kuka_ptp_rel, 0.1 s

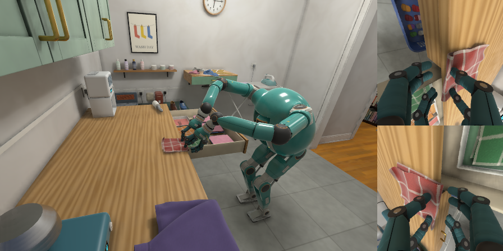R joints 135 28 -112 65 -87 44 64, 715 57 882, 56 17 -81, -81 -10 -58, 33, tips 0 -26 146, 12 23 147, -12 24 147. L joints 106 58 -70 85 -111 61 48, 712 135 882, 55 -18 -81, 81 -10 57, 33, tips 0 27 146, 12 -24 147, -12 -22 147. Torso joints 371. Base. Camera 948 925 1433, -24 -86 -44, -97 26 3

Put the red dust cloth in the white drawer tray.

R: PTP_REL {A1 0.06, A2 -0.03, A3 0.05, A4 -0.03, A5 0.05, A6 0.09, A7 -0.03}
R: GRIP(22.1)
R: SET_thumb({thumb_x 0.0, thumb_y 1.7, thumb_z 0.3})
R: SET_index({index_x 0.0, index_y -1.7, index_z 0.0})
R: SET_middle({middle_x 0.0, middle_y -1.4, middle_z 0.0})
L: PTP_REL {A1 0.06, A2 0.06, A3 0.04, A4 0.04, A5 0.08, A6 0.08, A7 -0.03}
L: GRIP(23.7)
L: SET_thumb({thumb_x 0.0, thumb_y -1.1, thumb_z 0.1})
L: SET_index({index_x 0.0, index_y 1.4, index_z 0.0})
L: SET_middle({middle_x 0.0, middle_y 1.7, middle_z 0.0})
